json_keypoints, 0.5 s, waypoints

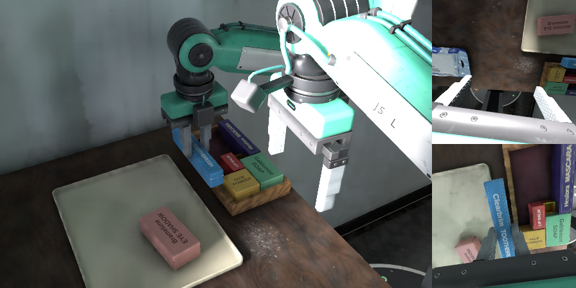R 470 -277 103, 0 0 -100, -100 -10 0, 26. L 424 -9 240, 0 0 -100, 0 -100 0, 110. Camera 696 360 620, -31 -74 -60, -92 39 0
{"right": {"points": [470.0, -276.6, 222.7, 492.8, -274.3, 102.7, 447.2, -278.9, 102.7]}, "left": {"points": [424.1, -9.1, 360.4, 423.9, -73.9, 240.4, 423.9, 56.1, 240.5]}}

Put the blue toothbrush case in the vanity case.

{"right": {"points": [432.4, -327.2, 212.4, 442.2, -326.3, 92.4, 422.0, -328.3, 92.4]}, "left": {"points": [424.1, -8.9, 360.5, 424.0, -73.8, 240.4, 424.0, 56.2, 240.5]}}
